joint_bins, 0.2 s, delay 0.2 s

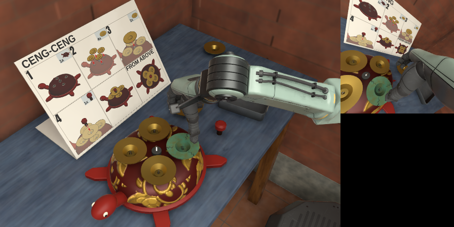R joints -41 18 95 -38 -100 67, 569 264 140, 3 -1 -100, 80 -60 2, 101, tips 20 -4 149, 31 116 150, 8 115 150, -14 49 80. Torso joints 747. Camera 298 768 741, 37 -60 -71, -85 -53 0

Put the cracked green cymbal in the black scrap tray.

126 132 115 129 126 144 223 127 125 127 128 131 128 128 130 127 128 127 129 128
